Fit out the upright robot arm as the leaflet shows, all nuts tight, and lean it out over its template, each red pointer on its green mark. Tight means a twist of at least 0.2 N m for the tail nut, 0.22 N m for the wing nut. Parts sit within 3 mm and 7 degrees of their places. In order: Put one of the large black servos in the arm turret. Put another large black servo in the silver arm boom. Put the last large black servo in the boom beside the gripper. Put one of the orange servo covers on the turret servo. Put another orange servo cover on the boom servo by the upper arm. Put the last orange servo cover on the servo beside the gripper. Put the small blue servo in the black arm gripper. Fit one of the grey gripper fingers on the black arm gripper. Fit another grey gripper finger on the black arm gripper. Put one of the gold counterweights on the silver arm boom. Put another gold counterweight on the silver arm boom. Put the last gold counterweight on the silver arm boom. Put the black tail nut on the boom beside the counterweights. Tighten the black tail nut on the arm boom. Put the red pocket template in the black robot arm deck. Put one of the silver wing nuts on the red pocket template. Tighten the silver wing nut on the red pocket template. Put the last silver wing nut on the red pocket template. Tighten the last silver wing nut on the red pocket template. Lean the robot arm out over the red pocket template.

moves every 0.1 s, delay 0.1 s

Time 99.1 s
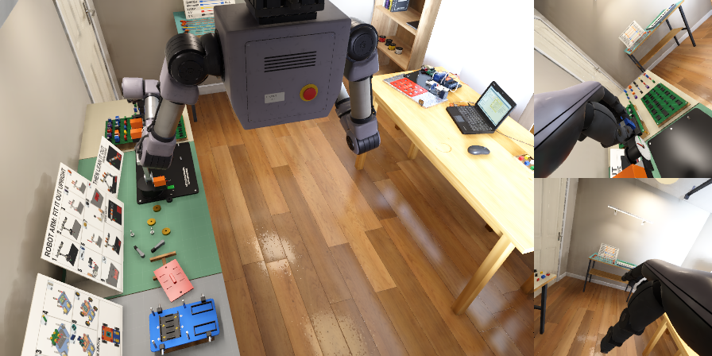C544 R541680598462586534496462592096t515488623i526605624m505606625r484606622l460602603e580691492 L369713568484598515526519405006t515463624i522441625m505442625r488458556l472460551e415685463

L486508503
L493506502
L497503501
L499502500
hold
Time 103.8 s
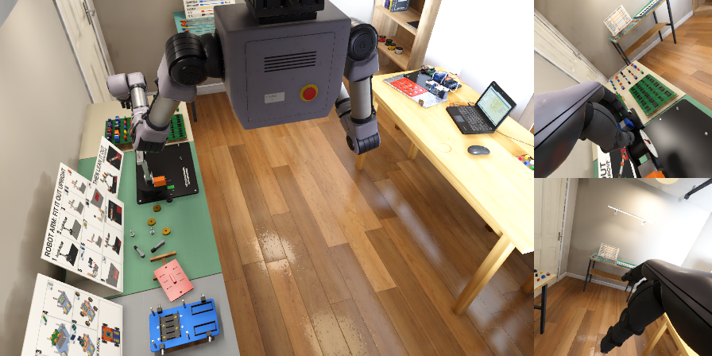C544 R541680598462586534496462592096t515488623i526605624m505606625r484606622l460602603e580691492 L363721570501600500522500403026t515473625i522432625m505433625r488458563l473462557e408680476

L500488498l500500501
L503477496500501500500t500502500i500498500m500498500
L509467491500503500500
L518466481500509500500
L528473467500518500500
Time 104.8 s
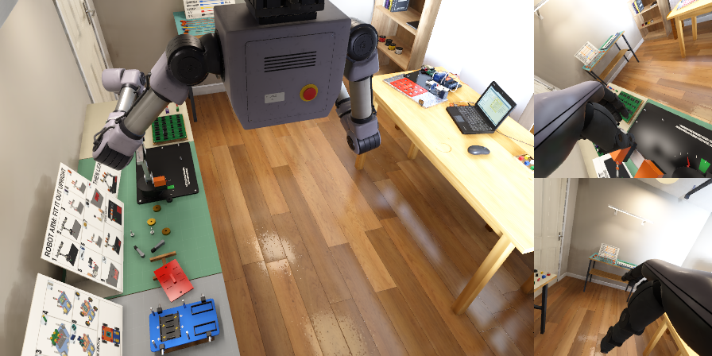C544 R541680598462586534496462592096t515488623i526605624m505606625r484606622l460602603e580691492 L383705546499600501478501403030t515475625i522431625m505431625r489460566l473462559e391666443

L529525447499530498500
L524530448500530499500
L520535446500531499500
L516536449500530499500
L515538449500529499500
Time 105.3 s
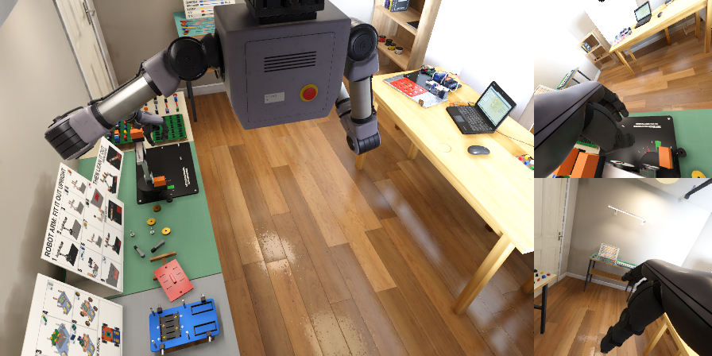C544 R541680598462586534496462592096t515488623i526605624m505606625r484606622l460602603e580691492 L398719518499600500430500429030t515475625i522431625m505431625r489460566l473462559e380642426

L514540449499529499500
L511540449499530500500
L507540449500530500500
L504540450500530500500
L502539451499530500500
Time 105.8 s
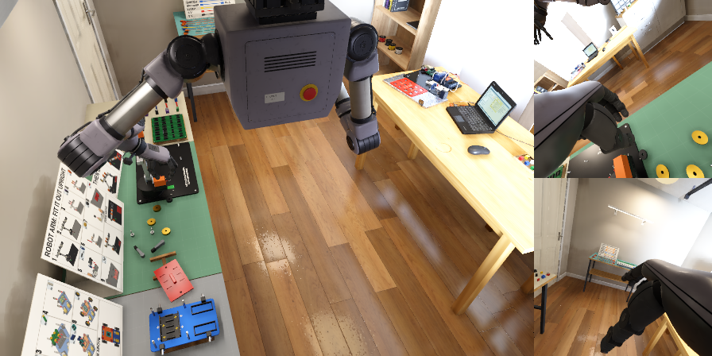C544 R541680598462586534496462592096t515488623i526605624m505606625r484606622l460602603e580691492 L404740491500600501403500475030t515475625i522431625m505431625r489460566l473462559e389652418

L500540451499530500500
L499538452499530500500
L499534455499528501500
L499528460499526501500
L499523467499523501500
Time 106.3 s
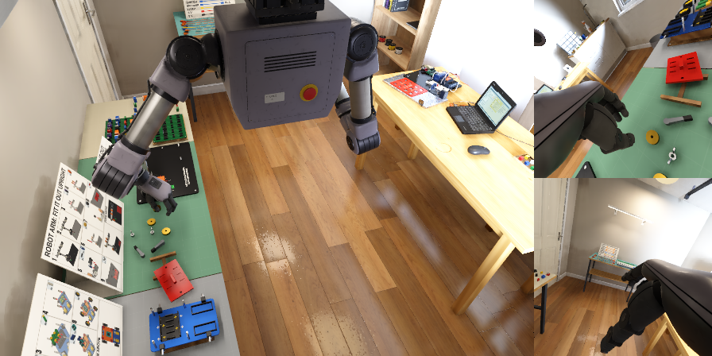C544 R541680598462586534496462592096t515488623i526605624m505606625r484606622l460602603e580691492 L405759466500600501404500528030t515475625i522431625m505431625r489460566l473462559e406666415

L498518476499519501500
L499512485499514500500
L500507492499509500500
L500504496500505501500
L500503498500502501500
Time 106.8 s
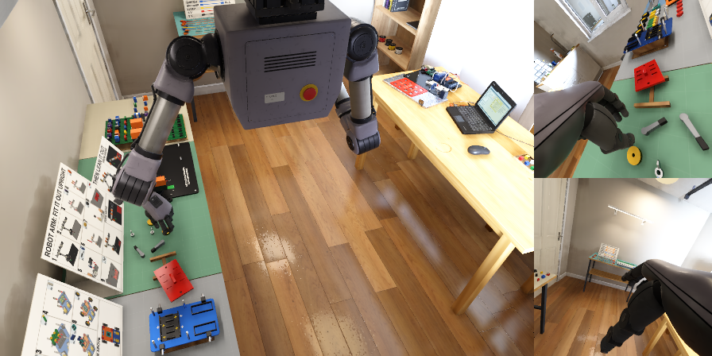C544 R541680598462586534496462592096t515488623i526605624m505606625r484606622l460602603e580691492 L404767455501600500417500556030t515475625i522431625m505431625r489460566l473462559e416672415

L500502499500501500500
hold
hold
L499508497
L497516495
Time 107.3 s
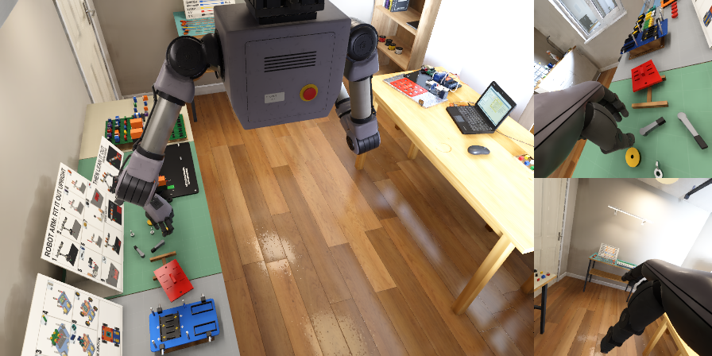C544 R541680598462586534496462592096t515488623i526605624m505606625r484606622l460602603e580691492 L404768454500600500418500558030t515475625i522431625m505431625r489460566l473462559e417673415

L496521496499501501500
L496522497
L499520498
L500518499500500500500t500497500i500501500m500501500
L500513501i500499500m500500501
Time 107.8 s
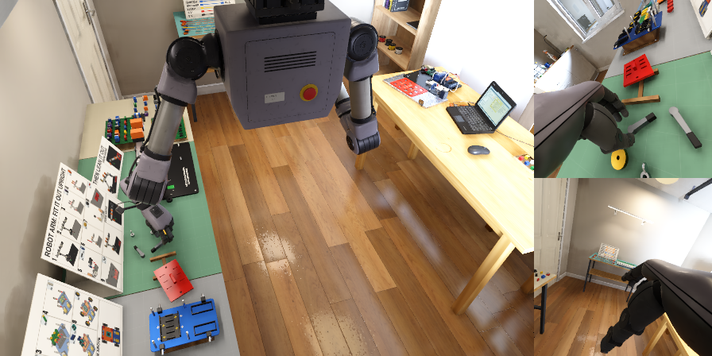C544 R541680598462586534496462592096t515488623i526605624m505606625r484606622l460602603e580691492 L403778452500600500419500558030t515475625i522431625m505431625r489460566l473462559e421679421

L500509500t501491498i500503499m500503499r500500499
Lt500499500i500501500m500501500r500500501
L500501500t500499500i500500501r500500501
Lt501494499i500502500m500503499r500499499l500500499
Lt500501500i500501500m500501500r500499500l500500501
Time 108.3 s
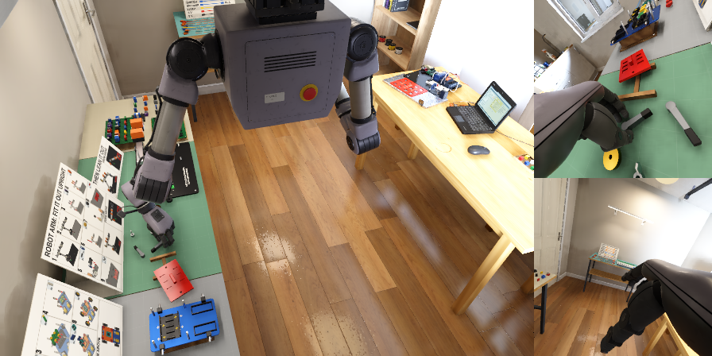C544 R541680598462586534496462592096t515488623i526605624m505606625r484606622l460602603e580691492 L403783452500600500419500559024t515471624i522432625m505432625r489460566l473462559e423681424

Lt500498500i500504500m500504500
Lt499499501i500504500m500503501r500500501l500500501
Li500504500m500504500
Lt500497500i500505500m500504500
Lt500495500i500504500m500505500
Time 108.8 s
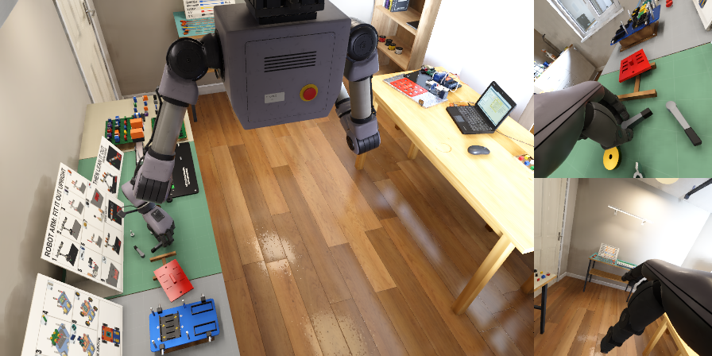C544 R541680598462586534496462592096t515488623i526605624m505606625r484606622l460602603e580691492 L403783453500600500419500558015t515467624i522437625m505437625r489459566l473462560e423681425

Li500505500
Lt500499500i500505500m500505500
Lt501492497i500505498m500503498r500500499l500500499
Lt502482493i499508497m500507496r500500497l500500497
Lt503477491i499508496m500507495
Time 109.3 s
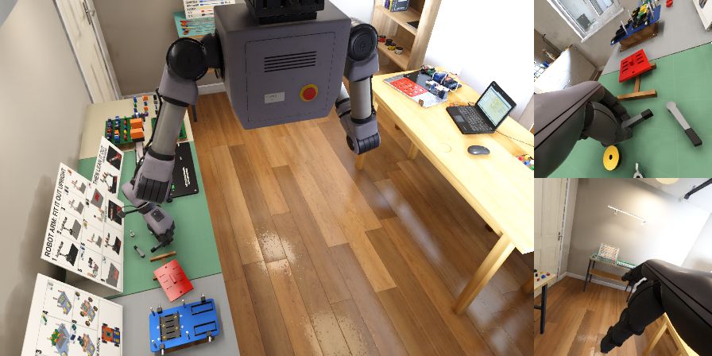C544 R541680598462586534496462592096t515488623i526605624m505606625r484606622l460602603e580691492 L403783453500600500419500558009t515465625i521442626m505442625r489460566l473462560e423681424

Lt503478491i499510496m500509496r500500497
Lt503479491i499511496r500500497l500500498
Lm500510495l500500498
Li499512495r500500497l500500498
L500499500m500511495l500500498
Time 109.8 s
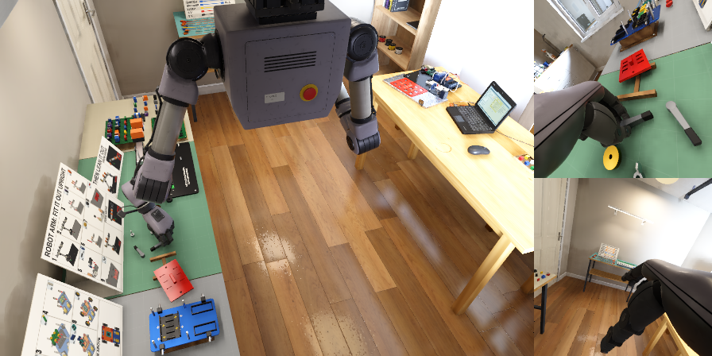C544 R541680598462586534496462592096t515488623i526605624m505606625r484606622l460602603e580691492 L403783453500600500419500558005t515461623i522441625m505441625r489459561l473462556e423681425

L500492500500499500500r500499497l500499498
L500483501500496500500
L498477508500484500500m500510495r500499498l500499498
L498473519500470500500
L498468533500460500500r500499498l500499498
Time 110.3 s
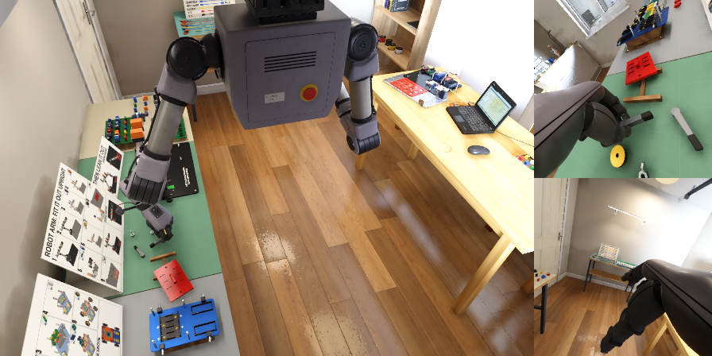C544 R541680598462586534496462592096t515488623i526605624m505606625r484606622l460602603e580691492 L403777454499600500413500550005t514462623i521441625m505442624r488458558l473461553e419677420

L501464543501455499500
L504465550501454499500
L507467555501454499500
L508468558501454499500
L508470559501454500500
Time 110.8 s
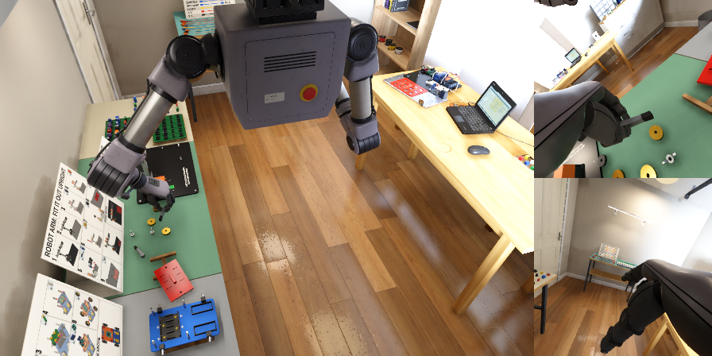C544 R541680598462586534496462592096t515488623i526605624m505606625r484606622l460602603e580691492 L404759477499600499403499474005t514461623i521441625m505442624r488457556l472460551e402662414

L507471560502454500500
L508471562502454500500
L504472561502455500500
L501473562502454500500
L498474560501453501500
